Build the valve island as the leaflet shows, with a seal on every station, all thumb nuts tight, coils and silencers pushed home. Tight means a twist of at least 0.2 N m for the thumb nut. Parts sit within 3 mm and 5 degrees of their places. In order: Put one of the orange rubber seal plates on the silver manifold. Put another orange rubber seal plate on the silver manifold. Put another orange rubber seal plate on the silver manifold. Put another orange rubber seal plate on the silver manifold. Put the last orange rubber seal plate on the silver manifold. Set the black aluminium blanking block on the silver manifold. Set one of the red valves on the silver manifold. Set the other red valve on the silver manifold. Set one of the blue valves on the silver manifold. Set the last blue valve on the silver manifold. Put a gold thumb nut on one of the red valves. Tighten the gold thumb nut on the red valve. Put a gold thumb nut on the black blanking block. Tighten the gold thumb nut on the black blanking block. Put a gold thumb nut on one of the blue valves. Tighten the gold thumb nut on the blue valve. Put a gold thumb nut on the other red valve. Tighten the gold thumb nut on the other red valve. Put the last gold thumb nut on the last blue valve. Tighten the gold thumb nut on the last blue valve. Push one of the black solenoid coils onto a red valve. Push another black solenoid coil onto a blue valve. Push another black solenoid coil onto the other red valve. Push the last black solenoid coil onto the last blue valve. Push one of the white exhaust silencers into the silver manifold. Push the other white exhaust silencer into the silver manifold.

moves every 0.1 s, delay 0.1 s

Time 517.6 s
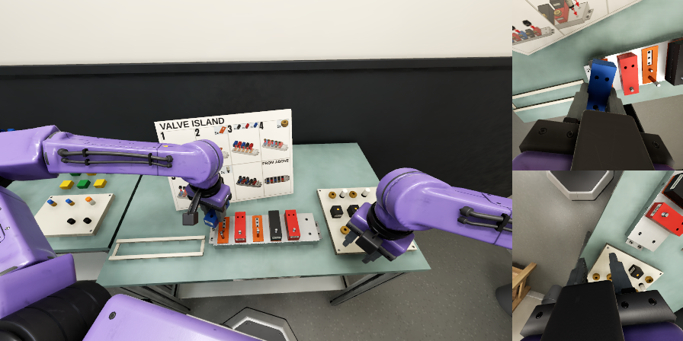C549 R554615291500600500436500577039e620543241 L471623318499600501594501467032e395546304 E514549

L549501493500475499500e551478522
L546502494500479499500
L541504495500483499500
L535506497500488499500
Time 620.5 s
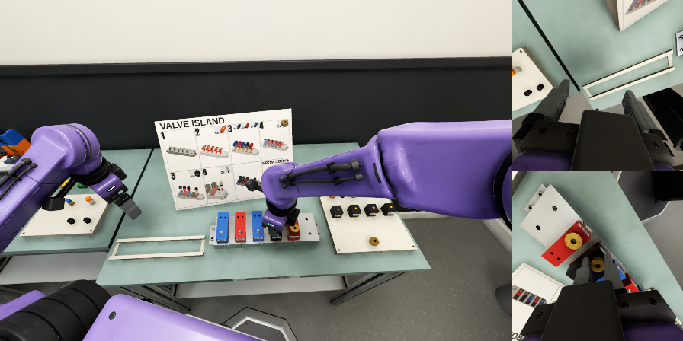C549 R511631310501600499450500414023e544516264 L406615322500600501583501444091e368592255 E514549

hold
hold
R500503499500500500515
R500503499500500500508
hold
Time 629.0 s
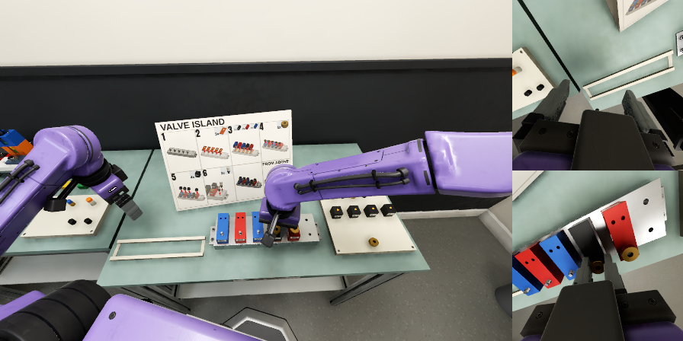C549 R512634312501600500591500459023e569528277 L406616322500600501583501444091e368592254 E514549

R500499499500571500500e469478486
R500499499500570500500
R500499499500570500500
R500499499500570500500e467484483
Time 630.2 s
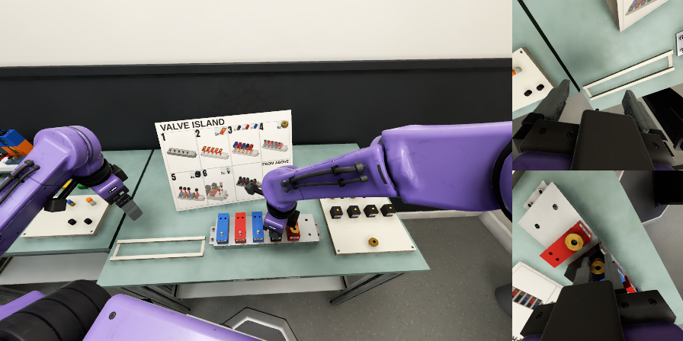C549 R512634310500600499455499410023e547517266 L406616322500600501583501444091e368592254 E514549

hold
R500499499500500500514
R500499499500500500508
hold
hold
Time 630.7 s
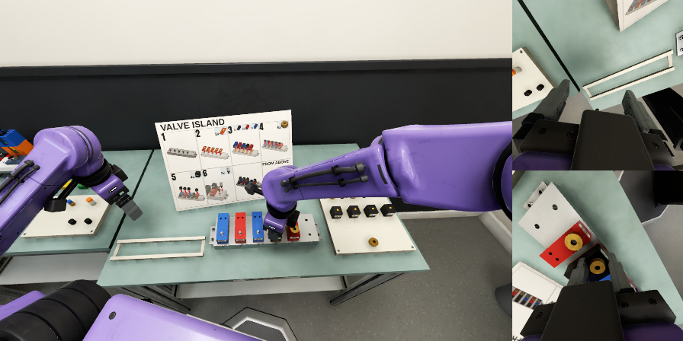C549 R512634310500600499455499410031e547517267 L406616322500600501583501444091e368593254 E514549

R500500500500493500500
R500500500500481500500
R500500500500464500500
R500500500500448500500e526509513
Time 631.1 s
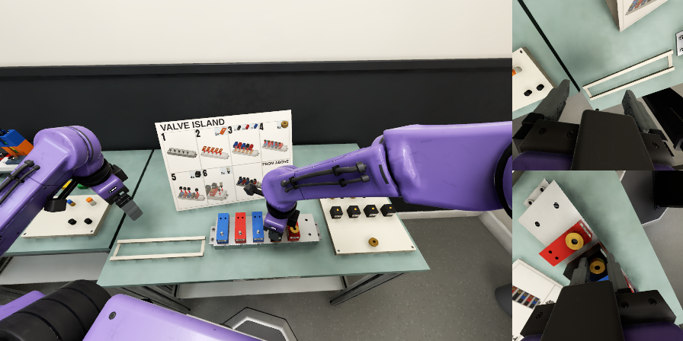C549 R512634310500600499466499406031e549518268 L406616322500600501583501444091e368593254 E514549

R501500500500438500500
R501500500500433500500e535515517
R501500500500431500500
R500500500500430500500e534520516
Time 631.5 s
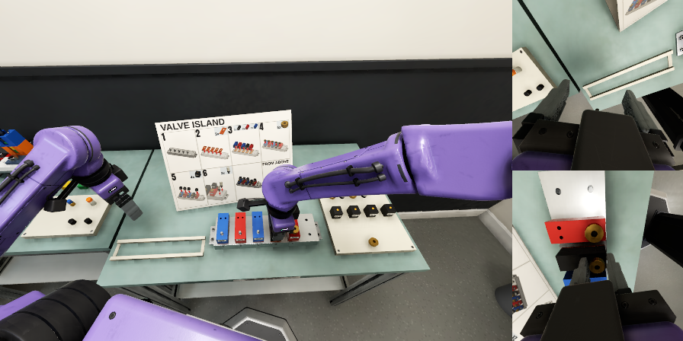C549 R512634311501600499532499405031e559522272 L406616322500600501583501444091e368593254 E514549

R500500501500430500500
R500500501500430500500e532524515
R501500501500430500500
R501500500500430500500e529526513
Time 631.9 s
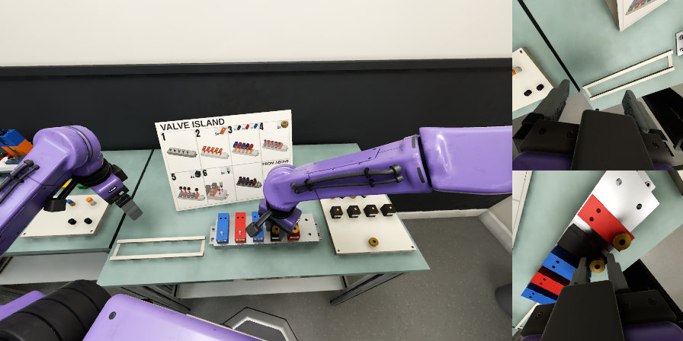C549 R512633312501600500590499456031e570529277 L406616322500600501583501444091e368592254 E514549

R501500500500430500500
R500500500500430500500e525528510
R500500500500430500500
R500500500500430500500e521530509
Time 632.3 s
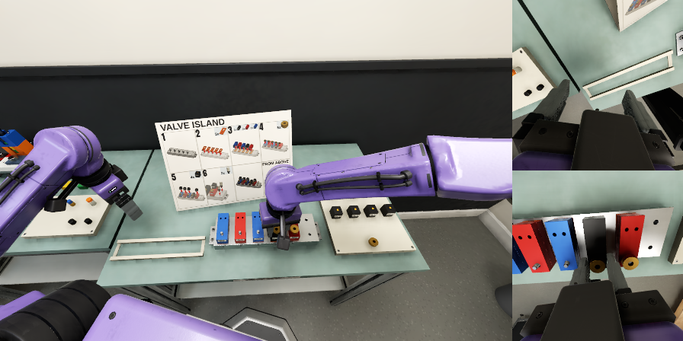C549 R511633312501600501597499523031e576535280 L406616322500600501583501444091e368593254 E514549

R500500500500430500500
R500500500500430500500e518529507
R500500500500430500500
R500501500500430500500e514529505
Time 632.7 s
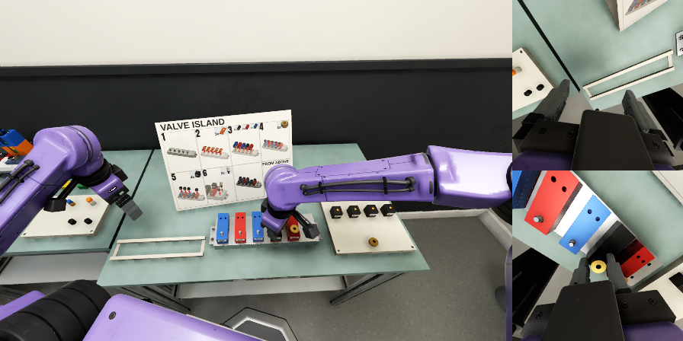C549 R510633312500600501552499585031e582545283 L406616322500600501583501444091e368592254 E514549

R500501500500430500500
R500501500500430500500e512529504
R501500500500430500500
R501500500500430500500e510528502
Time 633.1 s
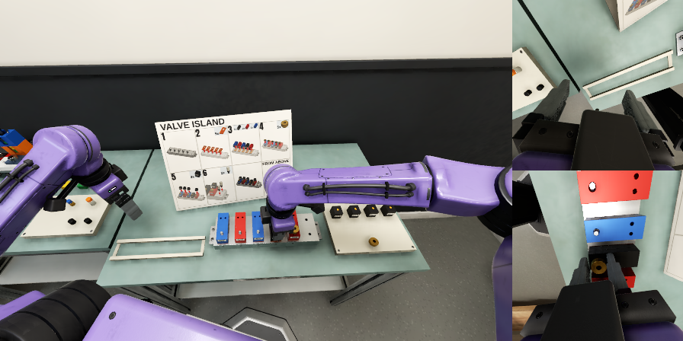C549 R510633311499600500468500595031e587556284 L406616322500600501583501444091e368592254 E514549

R501500500500430500500
R500500500500430500500e507527501
R500500500500430500500
R500501500500430500500e505526501
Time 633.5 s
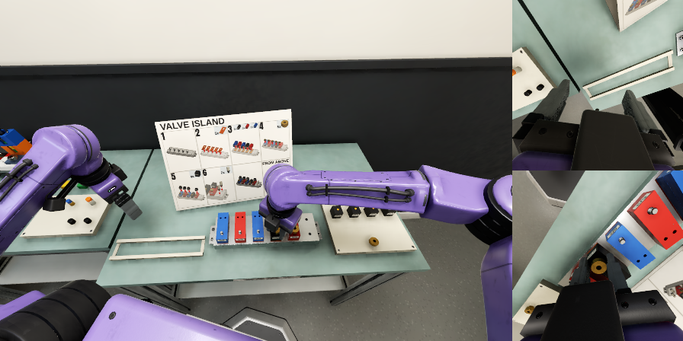C549 R510633310499600499410500544031e589563285 L406615322500600501583501444091e368592254 E514549

R500501500500429501500
R500500500500429501500e504526500
R500500500500430500500
R500500500500430500500e501525499
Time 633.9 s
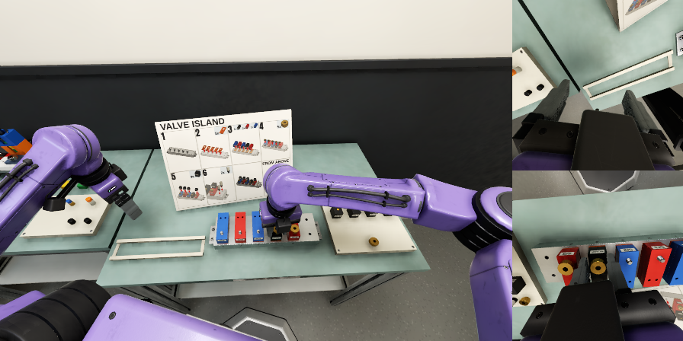C549 R511633310499600499405499467031e590572285 L406616322500600501583501444091e368592254 E514549

R500500500500430500500
R500500500500430500500e500526498
R501500500500435500500
R500500500500446500500
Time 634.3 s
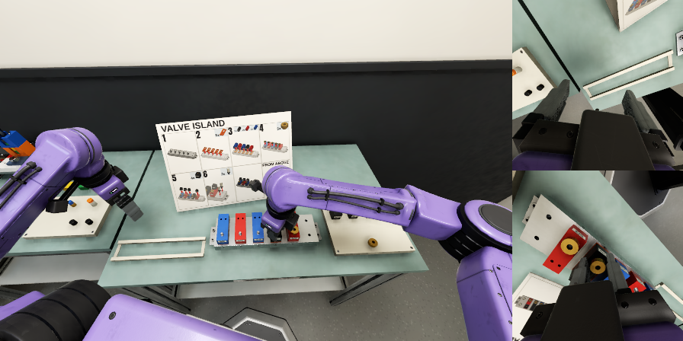C549 R512635310501600499456499410031e590581285 L406618322500600501583501444091e368593254 E514549

R500500500500461500500
hold
hold
R500500499500497500500
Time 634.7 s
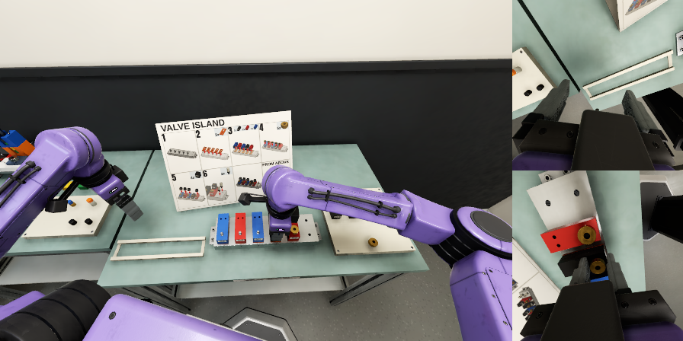C549 R512634310501600499496499400031e590583284 L406617322500600501583501444091e368593254 E514549

hold
hold
R500500500500500500469
hold
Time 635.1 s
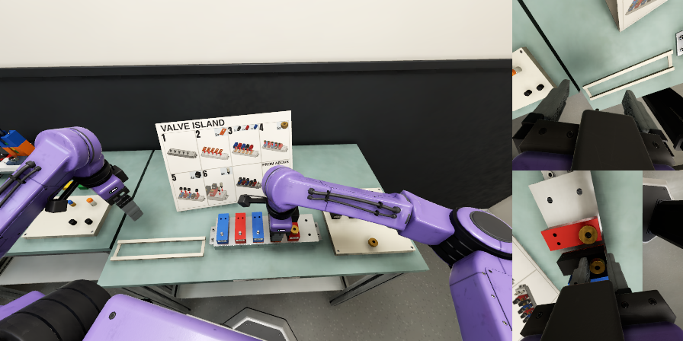C549 R512634310501600499498499400031e590583284 L406617322500600501583501444091e368593254 E514549

hold
hold
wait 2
R500500499500513501500e501500500
R500500499500528501500
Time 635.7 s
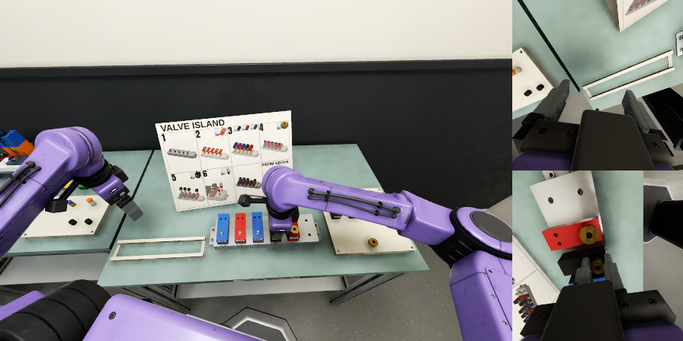C549 R512634310501600500495500400023e590583284 L406617322500600501583501444091e368593254 E514549

R500500499500546501500e501488501
R500499499500558500500
R500499499500565500500e500479501
R500499499500569500500
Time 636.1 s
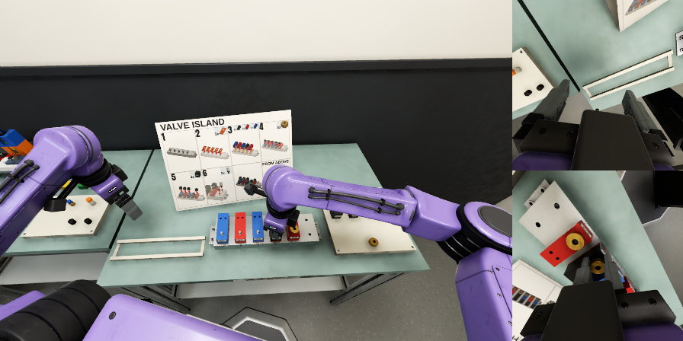C549 R511634310500600499442500418023e590577285 L406617322500600501583501444091e368593254 E514549

R500499499500570500500e500477501
R500499499500571500500
R500499500500571500500e499476500
R500499500500570500500
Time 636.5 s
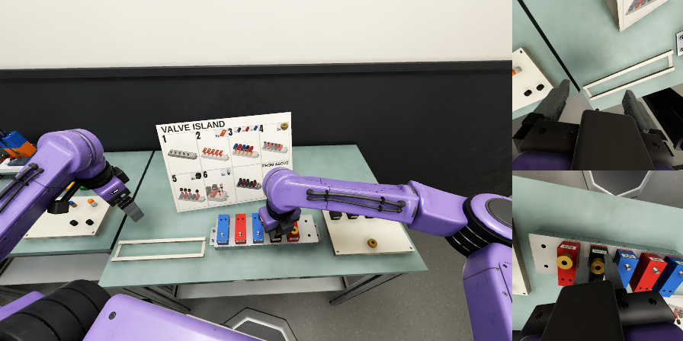C549 R511636310500600499404500474023e590573285 L406618322500600501583501444091e368594254 E514549

R501499500500570500500e497476499
R501499500500570500500
R501499500500571500500e495475498
R501499500500571500500
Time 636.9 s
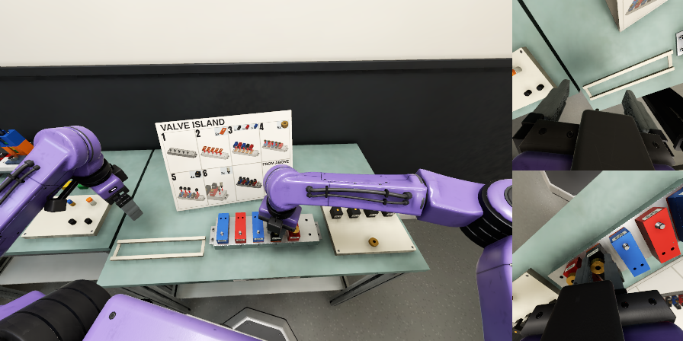C549 R510634311499600500418499558023e589561285 L406616322500600501583501444091e368593254 E514549

R501499500500571500500e493475498
R501499500500570500500
R501499500500570500500e491474497
R501499500500570500500
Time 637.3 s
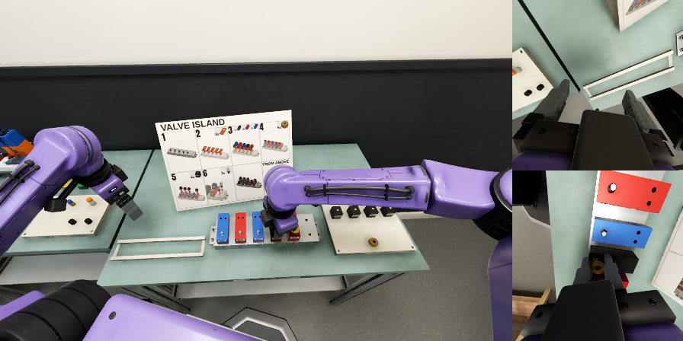C549 R510634312499600500483499599023e586553284 L406617322500600501583501444091e368593254 E514549

R501499500500571500500e488473495
R501499499500571500500
R501499499500571500500e485473494
R501499499500570500500
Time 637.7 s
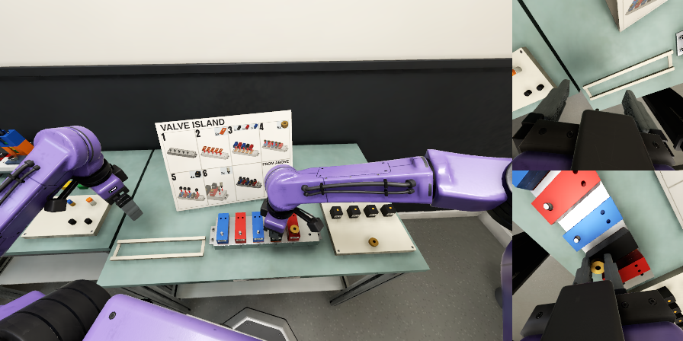C549 R510634312499600501550499587023e583546283 L406617322500600501583501444091e368593254 E514549

R501499499500570499500e481473492
R501499499499570500500
R501499499499571500500e478473490
R501499499499571500500
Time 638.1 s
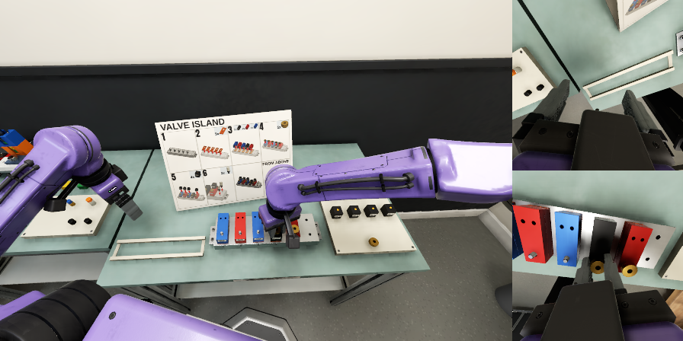C549 R511634312500600501599500517023e576535280 L406616322500600501583501444091e368592254 E514549

R501499499500570500500e474474489
R500499499500570499500
R500499499500570499500e471476487
R500498499500570499500
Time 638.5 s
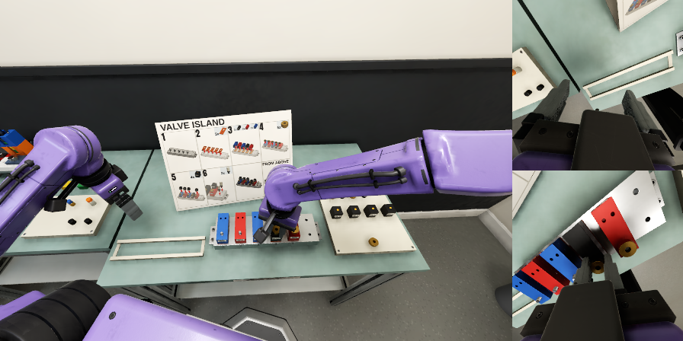C549 R512634312500600500581500442023e567527276 L406616322500600501583501444091e368592254 E514549

R500498499500570499500
R500498499500570500500e467481483
R500498499500571500500
R500498499500569500500e469487484
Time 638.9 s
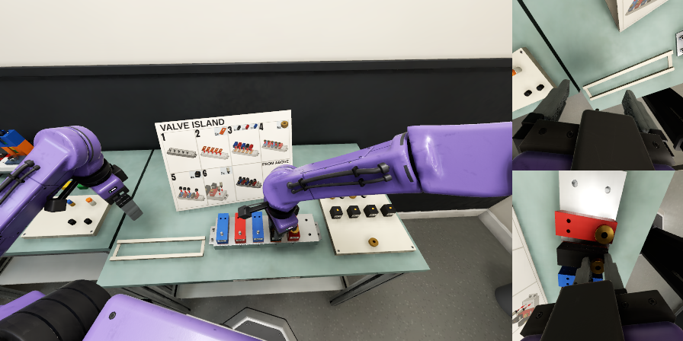C549 R512634311500600499526499403023e559522272 L406616322500600501583501444091e368592254 E514549

R500498499500560499500
R500498499500547499500
R500498500500529499500
R500498500500515500500
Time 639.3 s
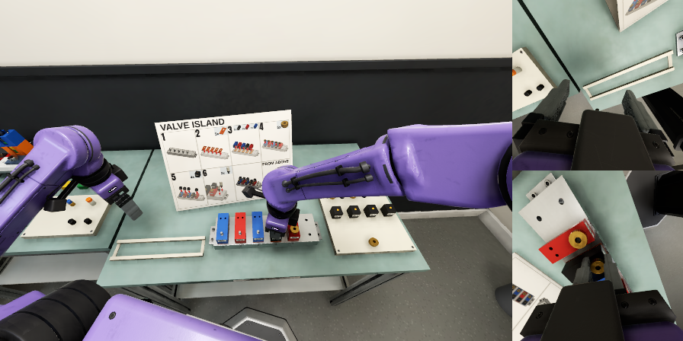C549 R512634310500600499460499408023e548518267 L406616322500600501583501444091e368592254 E514549

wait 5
R499497500
R499496500
hold
hold
